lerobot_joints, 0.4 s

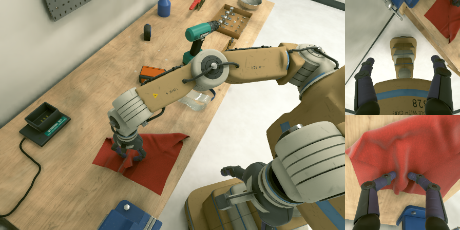R joints 96 9 -123 35 -70 31 -29, 541 -266 16, 3 6 -100, -87 49 0, 24, tips 0 -22 145, 0 19 144. L joints 148 -14 -117 74 -63 63 -90, 347 5 277, 0 0 -100, 0 -100 0, 126, tips 0 75 146, 0 -74 147. Torso joints 503. Camera 536 38 709, -22 -52 -82, -96 27 9
{"right_j1.pos": 96.4, "right_j2.pos": 8.6, "right_j3.pos": -123.3, "right_j4.pos": 35.4, "right_j5.pos": -70.3, "right_j6.pos": 30.9, "right_j7.pos": -29.4, "right_grip.pos": 19, "right_thumb_x.pos": 0.0, "right_thumb_y.pos": -21.9, "right_thumb_z.pos": 144.6, "right_index_x.pos": 0.0, "right_index_y.pos": 19.1, "right_index_z.pos": 144.4, "left_j1.pos": 147.6, "left_j2.pos": -14.3, "left_j3.pos": -117.1, "left_j4.pos": 74.3, "left_j5.pos": -63.4, "left_j6.pos": 63.4, "left_j7.pos": -89.6, "left_grip.pos": 100, "left_thumb_x.pos": 0.0, "left_thumb_y.pos": 74.6, "left_thumb_z.pos": 146.0, "left_index_x.pos": 0.0, "left_index_y.pos": -74.1, "left_index_z.pos": 146.5, "t1.pos": 503.2}

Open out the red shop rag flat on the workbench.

{"right_j1.pos": 96.4, "right_j2.pos": 8.6, "right_j3.pos": -123.3, "right_j4.pos": 35.4, "right_j5.pos": -70.2, "right_j6.pos": 31.0, "right_j7.pos": -29.4, "right_grip.pos": 35, "right_thumb_x.pos": 0.0, "right_thumb_y.pos": -30.7, "right_thumb_z.pos": 146.0, "right_index_x.pos": 0.0, "right_index_y.pos": 29.5, "right_index_z.pos": 146.3, "left_j1.pos": 147.6, "left_j2.pos": -14.3, "left_j3.pos": -117.2, "left_j4.pos": 74.2, "left_j5.pos": -63.3, "left_j6.pos": 63.4, "left_j7.pos": -89.6, "left_grip.pos": 100, "left_thumb_x.pos": 0.0, "left_thumb_y.pos": 74.6, "left_thumb_z.pos": 146.0, "left_index_x.pos": 0.0, "left_index_y.pos": -74.1, "left_index_z.pos": 146.5, "t1.pos": 503.2}
